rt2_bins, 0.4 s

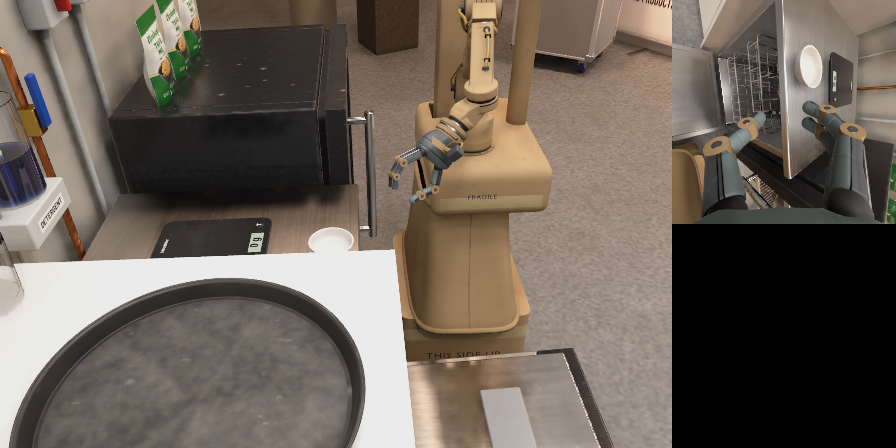R 430 -188 804, 41 -65 -64, 0 -70 71, 37, tips 0 -26 122, 10 25 123, -10 25 123. Camera 1398 -267 1413, -82 -5 -57, -2 100 -6

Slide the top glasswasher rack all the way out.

0 128 128 99 128 128 128 164 128 128 128 128 128 128 128 128 128
